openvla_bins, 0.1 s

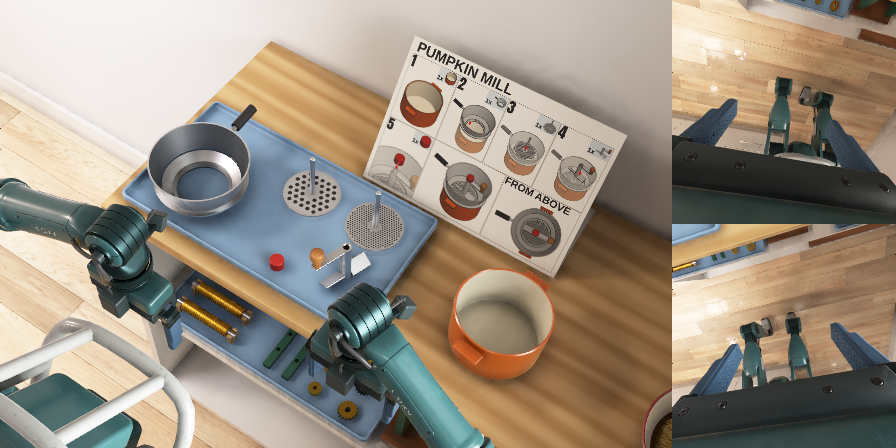R 21 228 1219, -3 58 82, 83 47 -30, 110. L -276 134 1262, -3 58 82, 83 47 -30, 110. Base. Camera 1393, 3 -58 -82

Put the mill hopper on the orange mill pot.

128 128 128 128 128 128 255 128 128 128 128 128 128 255 128 128 128
